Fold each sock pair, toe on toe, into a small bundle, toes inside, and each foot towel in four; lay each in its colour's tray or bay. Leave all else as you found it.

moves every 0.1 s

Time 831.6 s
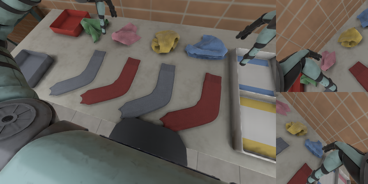C568 R568552305500600500531500595080t513490603i518589604m503589605e621513237 L467554347500600500470500405081t513510603i518411604m503410605e390532308 E518555

R500499499 L500498499
E490499
E466497
E433494
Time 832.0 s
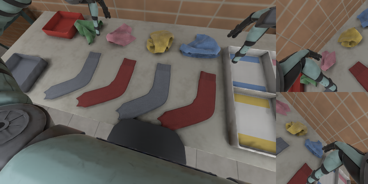C568 R565552308500600500526500596080t513490603i518589604m503589605e620513243 L462554345500600500474500403081t513510603i518411604m503410605e387532303 E515555

E402492
E382490
E378490
E390491
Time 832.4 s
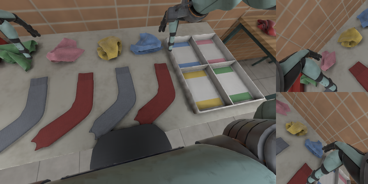C567 R526553330500600500481500598080t513490603i518589604m503589605e604514295 L417554318500600500519500402081t513510603i518411604m503410605e368533247 E488553

E417493
hold
hold
hold
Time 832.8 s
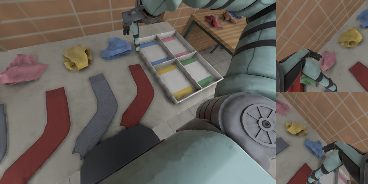C563 R498554333500600500455500589080t513490603i518589604m503589605e583515322 L397555292500600500545500411081t513510603i518411604m503410605e370534211 E472552

hold
hold
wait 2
B499501500
B491505500
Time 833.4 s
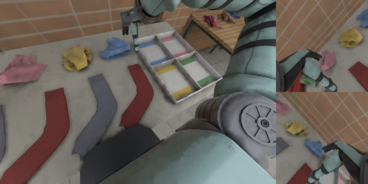C563 R498554333500600500455500589080t513490603i518589604m503589605e583515322 L396555292500600500546500411081t513510603i518411604m503410605e370534210 E472552

B479511500
B468517500
B459522500
B452526500
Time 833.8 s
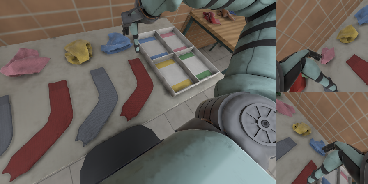C563 R498554332500600500455500589080t513490603i518589604m503589605e583514321 L397555291500600500546500411081t513510603i518411604m503410605e370533208 E472552

B449527500
B450527500
B454525500
B461520500
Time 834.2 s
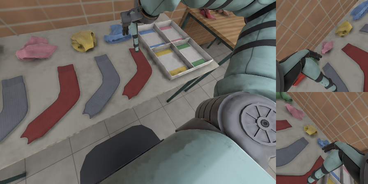C563 R498554334500600500455500589080t513490603i518589604m503589605e583515323 L396555292500600500546500411081t513510603i518411604m503410605e370534211 E472552

B472514501
R502500503 B484509501
hold
hold
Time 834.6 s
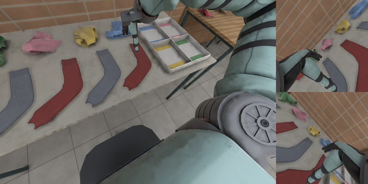C563 R497554334500600500455500589080t513490603i518589604m503589605e583515324 L396555293501600500546500411081t513510603i518411604m503410605e370534212 E472552

hold
hold
hold
L501498496
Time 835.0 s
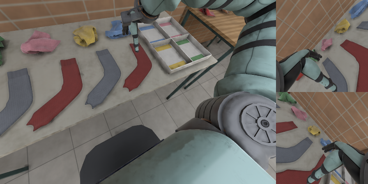C563 R498554333500600500455500589080t513490603i518589604m503589605e583514322 L396555291500600500546500411081t513510603i518411604m503410605e370533210 E472552

hold
hold
hold
hold
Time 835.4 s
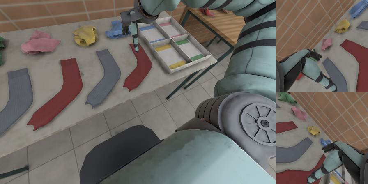C563 R498554334500600500455500589080t513490603i518589604m503589605e583515322 L396555292500600500546500411081t513510603i518411604m503410605e370534210 E472552

E507499
E529497
E560494
E586491
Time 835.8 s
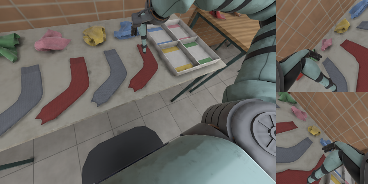C563 R508553333500600500464500593080t513490603i518589604m503589605e592514313 L403555302500600500536500407081t513510603i518411604m503410605e368534223 E478551

E595490
E581492
E551495
hold
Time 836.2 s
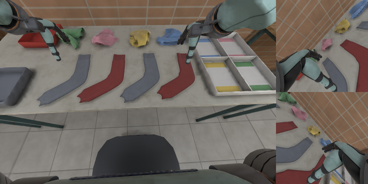C563 R542553322500600500498500600080t513490603i518589604m503589605e613514275 L432555329500600500502500400081t513510603i518411604m503410605e372533267 E498549

hold
hold
hold
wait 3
R499499498499500501500
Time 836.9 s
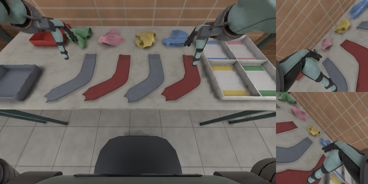C563 R544553321500600500501500600080t513490603i518589604m503589605e614514271 L435555331500600500499500400081t513510603i518411604m503410605e374533270 E500549

R495501497498501505500
R490503496495501509500
R485505495492502513500e500504503
R479505493490504518500e501506503
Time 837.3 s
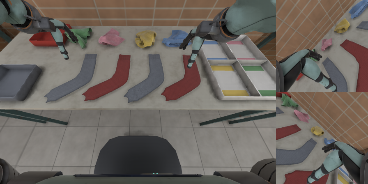C563 R539556319487599493503508600080t513490603i518589604m503589605e614516272 L435555331500600500499500400081t513510603i518411604m503410605e374534271 E500549

R474504490487505523500e501511504
R470501489483507528500e503513503
R467495489479510533500e502513503
R464488490474514537500e502514504
